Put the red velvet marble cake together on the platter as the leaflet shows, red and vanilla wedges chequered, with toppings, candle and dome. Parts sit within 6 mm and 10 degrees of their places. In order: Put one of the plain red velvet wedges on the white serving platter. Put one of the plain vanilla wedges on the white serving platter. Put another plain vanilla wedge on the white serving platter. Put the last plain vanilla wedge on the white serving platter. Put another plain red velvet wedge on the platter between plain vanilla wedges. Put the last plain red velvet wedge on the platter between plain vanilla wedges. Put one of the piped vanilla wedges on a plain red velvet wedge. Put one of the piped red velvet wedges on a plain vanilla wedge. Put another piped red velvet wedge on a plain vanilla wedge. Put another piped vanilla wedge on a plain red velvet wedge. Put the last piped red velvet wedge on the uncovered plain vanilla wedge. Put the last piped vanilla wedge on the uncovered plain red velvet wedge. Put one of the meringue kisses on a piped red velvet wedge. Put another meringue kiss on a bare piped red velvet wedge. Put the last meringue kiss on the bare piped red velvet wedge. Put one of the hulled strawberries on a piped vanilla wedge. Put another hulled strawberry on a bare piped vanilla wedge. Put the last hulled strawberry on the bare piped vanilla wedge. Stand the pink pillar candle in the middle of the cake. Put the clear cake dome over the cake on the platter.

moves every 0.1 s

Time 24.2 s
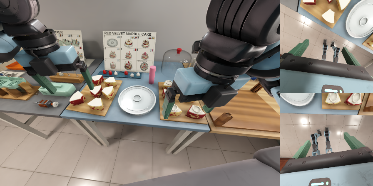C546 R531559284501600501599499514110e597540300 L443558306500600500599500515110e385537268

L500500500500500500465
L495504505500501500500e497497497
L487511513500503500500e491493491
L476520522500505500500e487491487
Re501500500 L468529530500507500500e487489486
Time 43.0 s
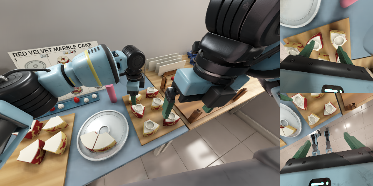C546 R531560284501600501599499514110e597540300 L492597329500600500510500599075e428545288

L474490492500496500500
L459484488500494500500
L450480484500492500500
L444481481500491500500e447491481
L442486480500490500500e447492476
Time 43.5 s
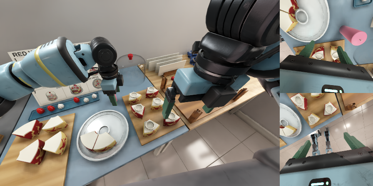C546 R531559284501600501599499514110e597540300 L467588322500600501496499600075e406542282

L440495481499490500500e447499471
L440503481499490500500e452503469
L439509480499490501500e454506465
L440509481500490500500e457505461
L441510481500490500500e460505458
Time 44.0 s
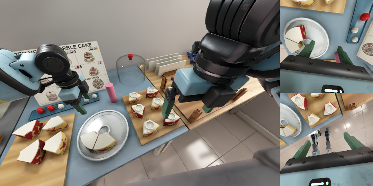C546 R531560284500600501599499514110e597540300 L434590311500600501478499597075e379544263

L441510480499491500500e464505456
L441510481499491500500e468505454
L442510482500490500500e473505454
L449510483500491501500e479503459
L457509486499493501500
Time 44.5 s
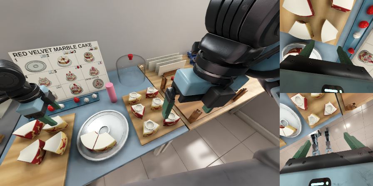C546 R531560284501600501599499514110e598540300 L404596301500600500461500592075e362546239

L471506491499496500500
L483504495500497500500
L493501498
hold
L500500500
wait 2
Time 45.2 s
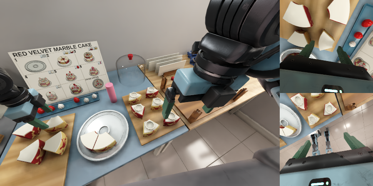C546 R531560284501600501599499514110e597540300 L398597299500600500458500591075e360547232

L501511501
L502523501
L501528501
L500527501
L500520500
